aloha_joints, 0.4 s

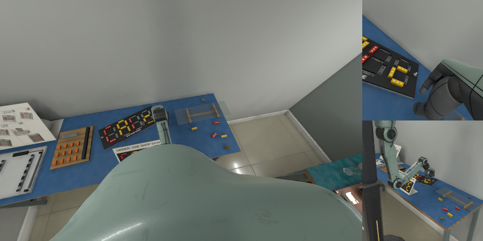R joints 0 3 115 2 -80 -2, 586 23 112, 3 1 -100, 100 4 3, 12, tips 20 34 149, 20 78 151, 8 53 90, -13 48 80. Torso joints 698. Base. Camera 96 -18 863, 50 -14 -86, -26 -96 0
[0.007, 0.052, 2.015, 0.033, -1.394, -0.035, 0.10, 0.020, 0.034, 0.149, 0.020, 0.078, 0.151, 0.008, 0.053, 0.090, -0.013, 0.048, 0.080, 0.698, 0.000, 0.000, 0.000]

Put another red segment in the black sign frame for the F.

[0.233, 0.025, 2.037, 0.127, -1.400, -0.184, 0.11, 0.019, 0.034, 0.149, 0.020, 0.077, 0.151, 0.008, 0.053, 0.089, -0.013, 0.048, 0.080, 0.698, 0.000, 0.000, 0.000]
